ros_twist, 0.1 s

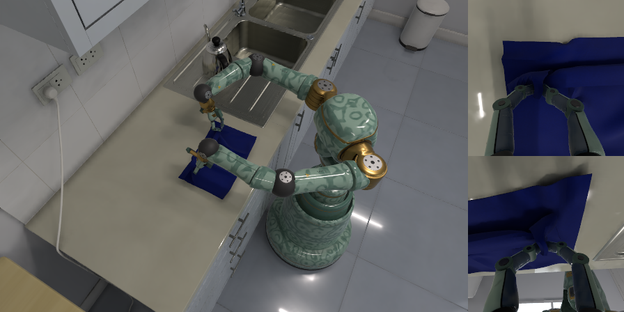R 434 -222 881, -27 30 -92, -74 -67 0, 0, tips 0 -7 93, 0 2 92. L 556 -70 882, 21 -23 -95, -75 -67 0, 0, tips 0 -3 94, 0 -13 94. Camera 602 538 1869, -15 -53 -84, -96 28 0

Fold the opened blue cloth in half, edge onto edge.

right_twist: {linear: {x: -0.085, y: 0.085, z: 0.174}, angular: {x: -0.29, y: -0.25, z: 0.09}}
right_gripper: {position: 0.000}
right_thumb: {thumb_x: 0.000, thumb_y: 0.000, thumb_z: 0.000}
right_index: {index_x: 0.000, index_y: 0.000, index_z: 0.000}
left_twist: {linear: {x: -0.093, y: 0.073, z: 0.165}, angular: {x: 0.08, y: 0.06, z: -0.01}}
left_gripper: {position: 0.000}
left_thumb: {thumb_x: 0.000, thumb_y: 0.000, thumb_z: 0.000}
left_index: {index_x: 0.000, index_y: 0.000, index_z: 0.000}
